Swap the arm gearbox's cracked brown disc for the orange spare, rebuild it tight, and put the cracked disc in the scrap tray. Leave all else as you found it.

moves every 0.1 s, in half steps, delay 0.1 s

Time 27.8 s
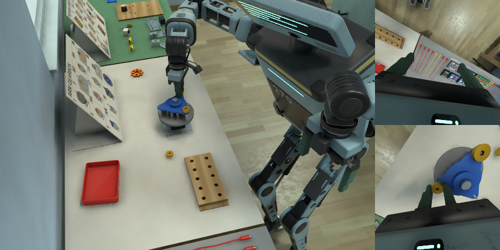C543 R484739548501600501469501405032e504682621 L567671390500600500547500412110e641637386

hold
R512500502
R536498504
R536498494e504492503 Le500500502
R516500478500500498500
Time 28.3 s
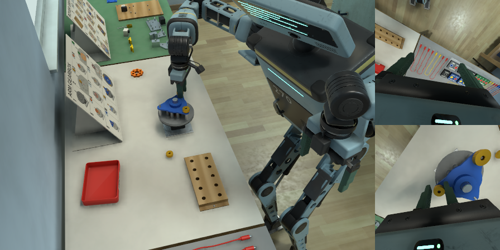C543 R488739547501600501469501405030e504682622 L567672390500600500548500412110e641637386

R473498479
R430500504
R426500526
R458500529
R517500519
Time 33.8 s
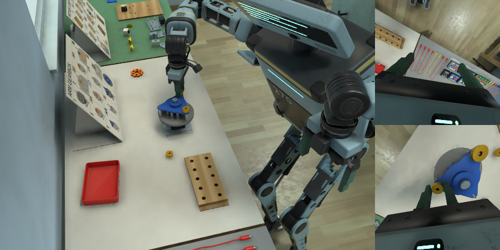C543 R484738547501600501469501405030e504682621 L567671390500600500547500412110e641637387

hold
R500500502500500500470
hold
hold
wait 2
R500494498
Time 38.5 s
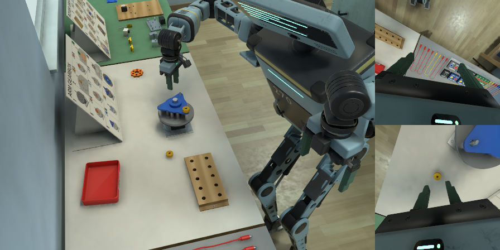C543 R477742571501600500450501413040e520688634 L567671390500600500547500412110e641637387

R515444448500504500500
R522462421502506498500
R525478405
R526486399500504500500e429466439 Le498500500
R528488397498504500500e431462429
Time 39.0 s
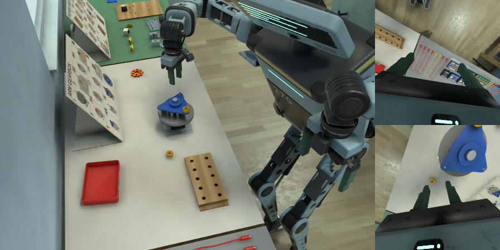C543 R481730552501600501447501415040e504682622 L567672390500600500547500412110e641637387

R528486397498506500500e434460422
R530488398e438464414
R526500409500504500500e447478422
R520524430500504500500e460492436
R511542457498504500500
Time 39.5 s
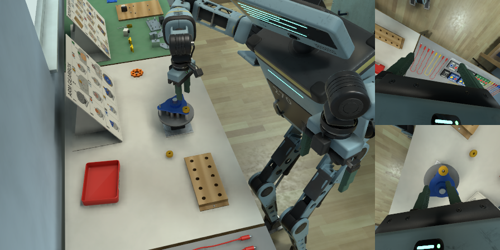C543 R489728526501600501443501418040e489674601 L567672390500600500547500412110e641637387

R503548482498504500500
R501544496
R500532500
R500518500
R500508500
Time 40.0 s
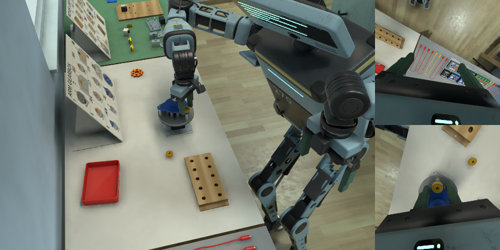C543 R489738522501600501441501419040e487678598 L567671390500600500547500412110e641637387

hold
hold
hold
hold
R500498500500500500460
hold
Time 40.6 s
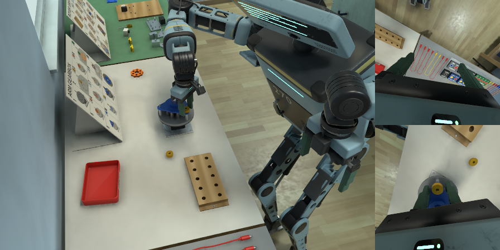C543 R490740522501600501441501419040e487678599 L567671390500600500547500412110e641637387

hold
hold
hold
R498500502
R497500504500484500500
R497500504500456500500
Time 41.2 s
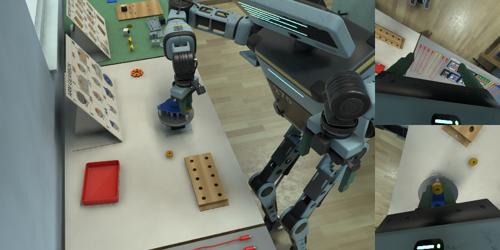C543 R490739522501600500445501417025e487678599 L567672390500600500547500412110e641637387

R498500502500426500500
R498500502500404500500e500496502
R498500502498394500500
R498500502498390500500
R498500502498398500500
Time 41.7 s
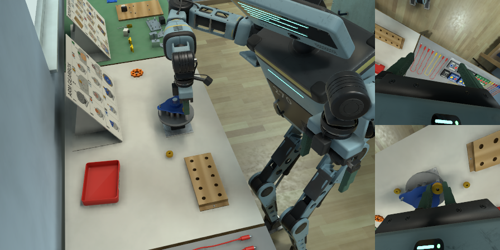C543 R490739522501600501528500404025e487679599 L567672390500600500547500412110e641637387

R498500502498414502500e502500502
R498500500498442502500
R498500500500472500500
hold
hold
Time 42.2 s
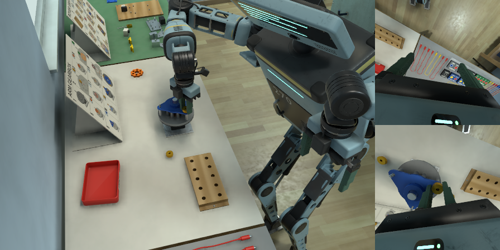C543 R489739523501600501567500426025e487679599 L567671390500600500547500412110e641637387

hold
hold
R498500500500500500510
R498500500500500500505
hold
hold
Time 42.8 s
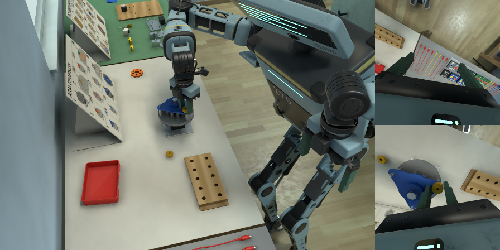C543 R489739522501600501567500426030e487679599 L567671390500600500547500412110e641637387

R506500513
R515498533
R523496528
R526498504
R504500468
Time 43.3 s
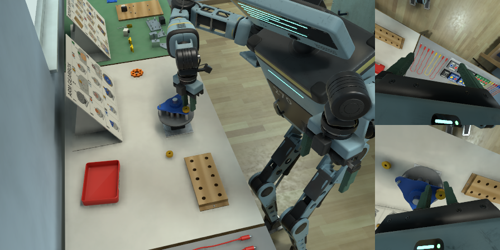C543 R494739526501600501567500426030e489680602 L567671390500600500547500412110e641637387

R462500441e471488442
R441500451e481490458
R456500482
R493500527498500500500
R538500559
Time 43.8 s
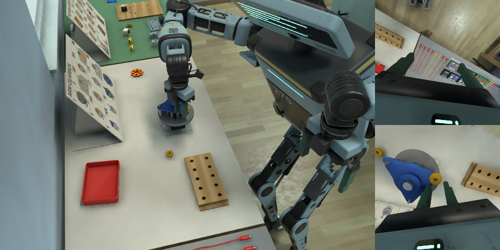C543 R485739520501600501567500426031e486679597 L567672390500600500548500412110e641637386

R558498551
R543498520
R506500475
R462500441e471490444
R444500450e479488456
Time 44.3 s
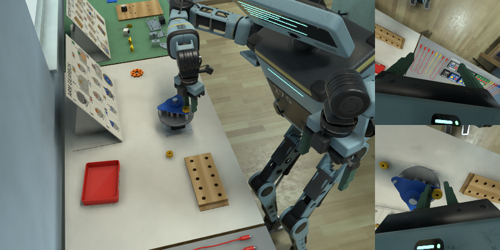C543 R490739522501600501566500425032e486679597 L567671391500600500547500412110e641637387

R456500482
R491500527
R538500561
R558500551
R543500520
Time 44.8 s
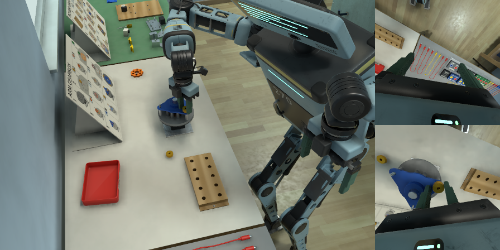C543 R492739526501600500567499426030e489680603 L567672390500600500548501412110e642637386

R506500475
R461500443
R443500452e480492454
R456500482e496494489
R491498527
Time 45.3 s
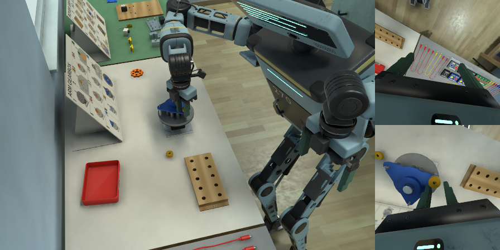C543 R485739519501600501567500426030e485678595 L567672390500600500548500412110e641637387

R538498559
R558500551
R545500522
R508500475
R462500441e470488438
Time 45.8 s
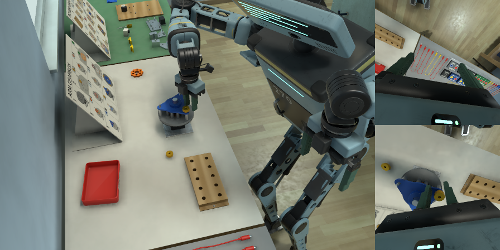C543 R493739524501600500567500426031e488679600 L567671391500600500547500412110e641637387

R442500449
R456500482
R491500529
R538500561
R558500551
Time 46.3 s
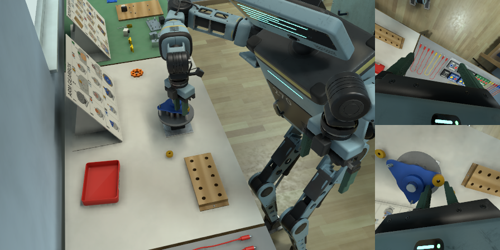C543 R486738521501600499567499426033e486679598 L567672390500600500548500412110e641637387

R545500520
R508500475e484486465
R463500443
R441500451
R456500482
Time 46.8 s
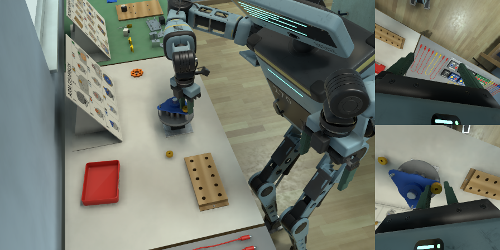C543 R488738520501600501566501425031e486678597 L567671391500600500547500412110e641637387

R493500527
R538498559
R558500551
R543500520
R506500475e483488467
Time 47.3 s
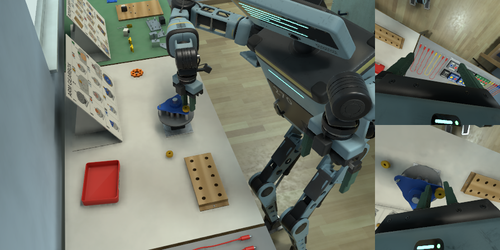C543 R494738526501600500567499425030e489680603 L567671391500600500547500412110e641637386

R461500443e472488440
R444500450e479494456
R456500482
R491500527
R538500561
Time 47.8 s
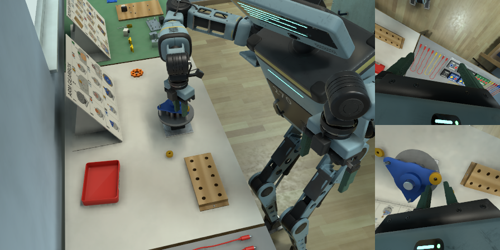C543 R484738519501600501567500426030e485678595 L567672390500600500548500412110e641637387

R558500551
R542500517
R511500484
R476500474
R467500482e493490484
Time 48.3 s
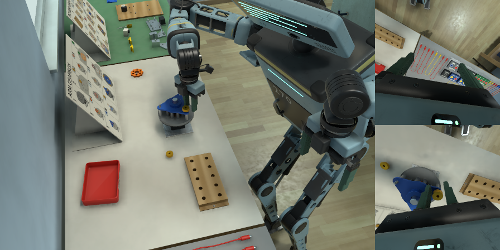C543 R491738524501600501567500425030e488679600 L567672390500600500547500412110e641637387

R483500493e497490491
Re500498500
R500500500
hold
hold
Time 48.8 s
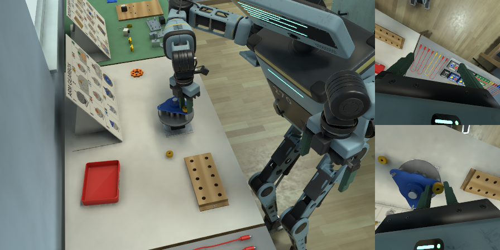C543 R489738522501600500567500426030e487678599 L567671390500600500547500412110e641637387

hold
R500500502500500500470
hold
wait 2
R500500500
R500494500
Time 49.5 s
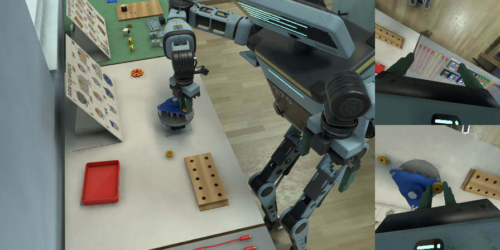C543 R489738522501600500567500426026e487678599 L567671390500600500547500412110e641637387

R500490498
hold
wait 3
R500498500
hold
hold
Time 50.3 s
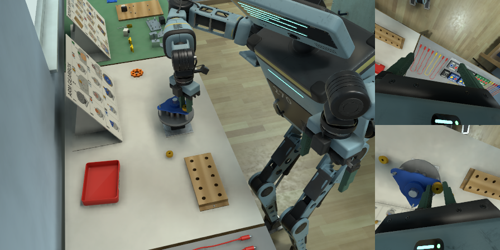C543 R489737522501600501567500426026e487678599 L567671390500600500547500412110e641637387

hold
R500484500
R498468500
R491458492500504500500
R483464481500508500500
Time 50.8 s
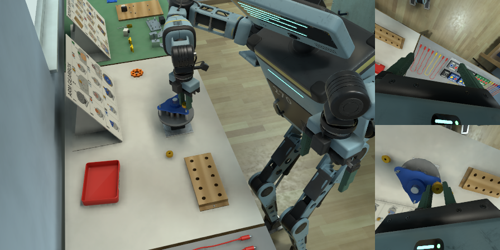C543 R489732522501600500567500425026e487677599 L567671390500600500547500412110e641637387

R466494460500510500500
R451528445500510500500
R440550437500510500500e474510437
R437556432500510500500
R437558430500510502500
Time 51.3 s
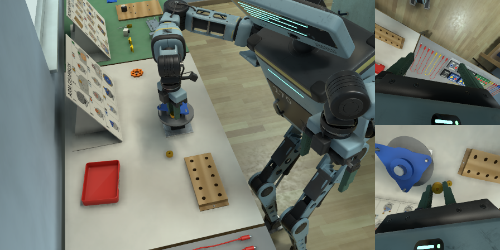C543 R475738507502600501559500419026e481677583 L567671390500600500547500412110e641636387

R437560430500510502500
R435558430500512502500
R437560432498512502500
R442566437498510502500
R450570447500510502500e499532427
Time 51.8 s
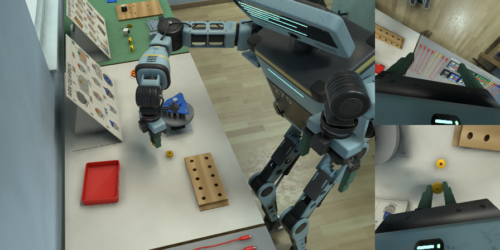C543 R460752491502600501551500414026e478684566 L567671390500600500547500412110e641636387

R469566466500508502500
R486554485500506502500
R496540497
R500526500
R500512500
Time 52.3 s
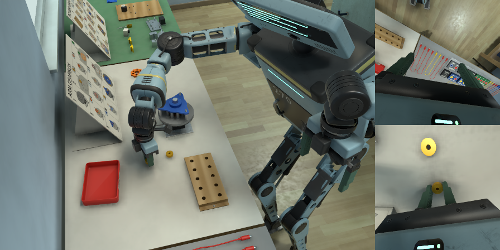C543 R454767485501600501546500411026e478692554 L567671390500600500547500412110e641637387

R500504500
hold
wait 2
R500500500500500500534
hold
hold
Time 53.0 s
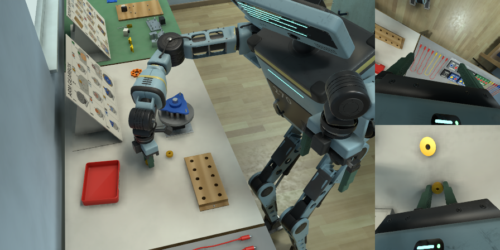C543 R454768485501600501546500411036e478693554 L567671390500600500547500412110e641637387

hold
hold
hold
R500492500500502500500
R500476500
R500450500500504500500
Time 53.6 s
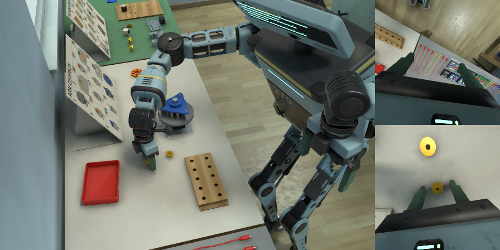C543 R454767485501600501545500411060e478692555 L567672390500600500547500412110e641637387

R502428500500508500500
R501412504500508500500
R505408509500508500500
R514418527500508500500
R529438558500510498500e504462570
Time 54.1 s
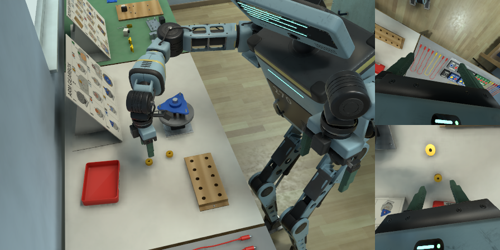C543 R455745486500600500539500408060e478681560 L567671390500600500547500412110e641637387

R541456582500510498500
R547466593500508500500
R548470596500508500500
R548472596502508498500
R548470596502508498500
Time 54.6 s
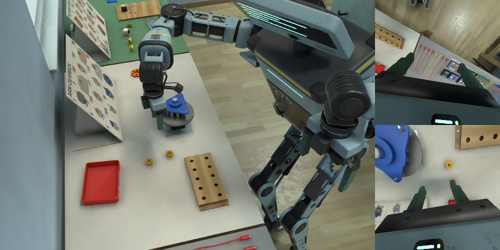C543 R466734509500600500531500405060e482676587 L567671390500600500547500412110e641637387

R548470596500510498500e538496596
R543482589500510498500e544502585
R538502576502508498500e540508572
R525526553502506498500
R512542524500506500500
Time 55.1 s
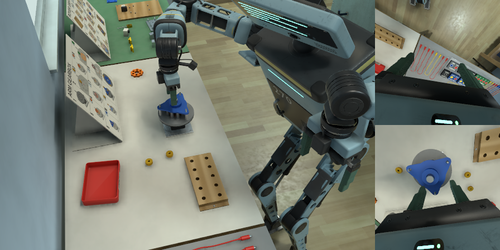C543 R478731532500600500523500403060e493678608 L567672390500600500547500412110e641637387

R503544507
R500534502
R500520500
hold
hold
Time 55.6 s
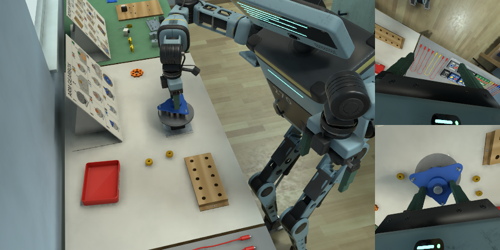C543 R479739534501600500521500402060e493681609 L567671390500600500547500412110e641637387

hold
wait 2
R500500500500500500460
R500500500500500500460
R500500500500500500460
R500500500500500500490
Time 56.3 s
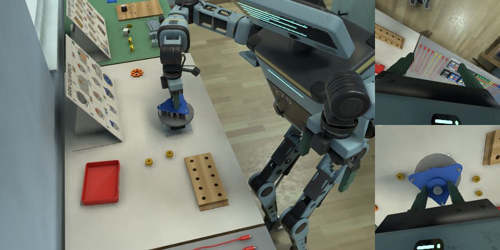C543 R479739534501600500521500402047e493681609 L567671390500600500547500412110e641637387

R500492500500500500490
R500478498500500500490
R500464498
R500452500
R497444504
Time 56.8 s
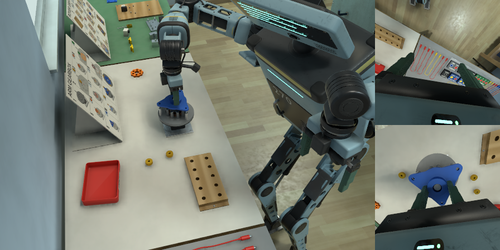C543 R479733533500600500521500402047e493679609 L567671390500600500547500412110e641637387

R490442508
R476458522e510486510
R454486541e517496521
R437510556
R428524565
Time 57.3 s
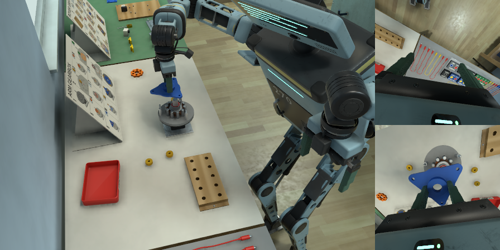C543 R470724542501600500521500402047e497677613 L567671390500600500547500412110e641637387

R425530568
R424530566
R428536563
R435544558
R452562544
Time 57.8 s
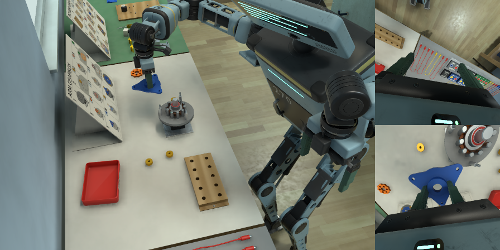C543 R452733558501600500521500402047e500681617 L567671390500600500547500412110e641637387

R474586522
R491600507e496514497
R498602500
R500588498
R500566498
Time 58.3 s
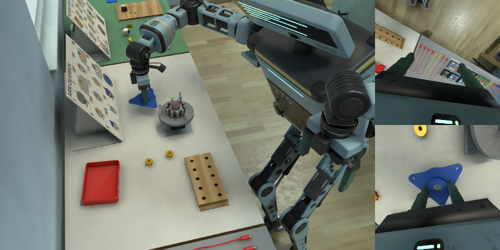C543 R447757563501600501521500402047e499686617 L567671390500600500547500412110e641637387

R500544500
R500530500
R500518500
hold
hold
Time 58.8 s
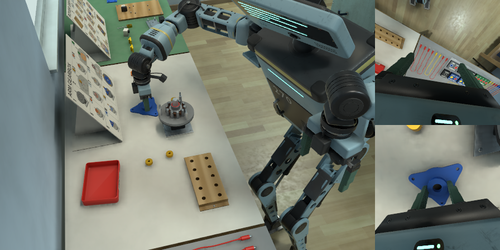C543 R447766563501600500521500402047e498689615 L567671390500600500547500412110e641637387

hold
hold
hold
R502502500500500500511
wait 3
R500490498
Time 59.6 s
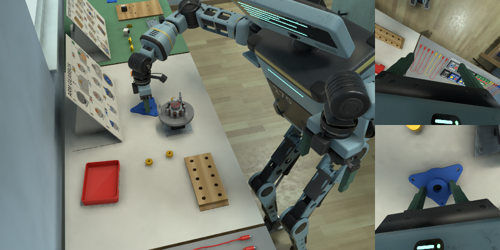C543 R447767563501600500521500402058e498689615 L567671390500600500547500412110e641637387

R500474498
R498450500
R500428500
R500414500
R500410500
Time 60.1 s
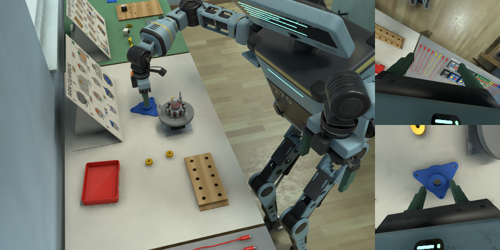C543 R447756562501600500521500402058e499687617 L567671390500600500547500412110e641637387

R500410500e503476505
R502410500
R514420488
R534440469
R556464449
